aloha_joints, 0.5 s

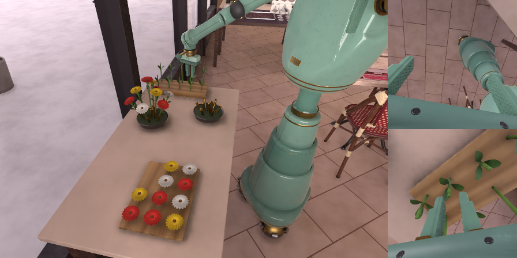R joints 43 47 -59 56 90 -80 -10, 455 -457 936, 0 0 -100, 61 -79 0, 22. L joints 6 136 0 117 161 -90 46, 312 386 1394, 0 0 -100, 0 -100 0, 110. Torso joints 547. Base. Camera 835 741 1551, -25 -73 -63, -95 32 0
[0.097, 2.373, 0.003, 2.038, 2.810, -1.575, 0.798, 1.00, 0.746, 0.814, -1.023, 0.974, 1.563, -1.392, -0.176, 0.20, 0.547, 0.000, 0.000, 0.000]

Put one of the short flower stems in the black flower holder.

[0.097, 2.373, 0.003, 2.038, 2.810, -1.575, 0.798, 1.00, 0.744, 0.772, -1.025, 0.913, 1.544, -1.362, -0.206, 0.20, 0.547, 0.000, 0.000, 0.000]
